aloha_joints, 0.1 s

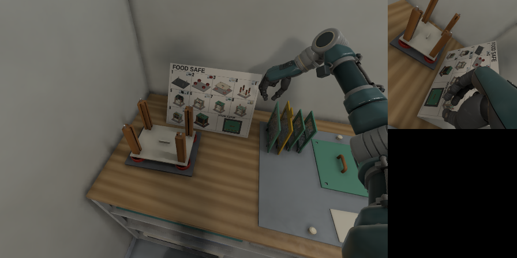R joints 66 50 -43 55 95 -89 -67, 619 -367 281, 0 0 -100, 42 91 0, 11, tips 15 34 124, 24 60 126, 6 60 125, -10 40 66, -21 39 60. Torso joints 848. Base. Head -8 49. Camera 130 -17 716, 65 -9 -76, -14 -99 0
[1.151, 0.873, -0.751, 0.952, 1.658, -1.547, -1.167, 0.12, 0.015, 0.034, 0.124, 0.024, 0.060, 0.126, 0.006, 0.060, 0.125, -0.010, 0.040, 0.066, -0.021, 0.039, 0.060, 0.848, 0.000, 0.000, 0.000, -0.139, 0.856]

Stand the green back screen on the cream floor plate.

[1.152, 0.872, -0.751, 0.953, 1.658, -1.547, -1.166, 0.12, 0.015, 0.033, 0.124, 0.024, 0.061, 0.125, 0.006, 0.060, 0.125, -0.010, 0.040, 0.066, -0.021, 0.039, 0.060, 0.848, -0.013, -0.038, 0.024, -0.139, 0.856]
